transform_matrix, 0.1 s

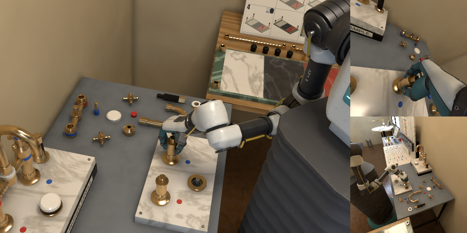R 290 -347 83, 0 0 -100, 39 -92 0, 22, tips 15 27 124, 24 63 125, 6 63 125, -10 43 56, -22 42 51. Base. Camera 701 304 938, -39 -62 -69, -88 46 8
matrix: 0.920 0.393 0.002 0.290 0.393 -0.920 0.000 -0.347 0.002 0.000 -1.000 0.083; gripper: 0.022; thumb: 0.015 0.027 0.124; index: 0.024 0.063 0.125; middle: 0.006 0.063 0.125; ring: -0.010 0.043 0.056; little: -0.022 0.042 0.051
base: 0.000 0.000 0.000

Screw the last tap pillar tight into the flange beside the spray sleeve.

matrix: 0.961 0.278 0.002 0.290 0.278 -0.961 0.001 -0.347 0.002 -0.001 -1.000 0.083; gripper: 0.007; thumb: 0.017 0.050 0.117; index: 0.022 0.052 0.122; middle: 0.006 0.052 0.121; ring: -0.011 0.043 0.056; little: -0.021 0.041 0.051
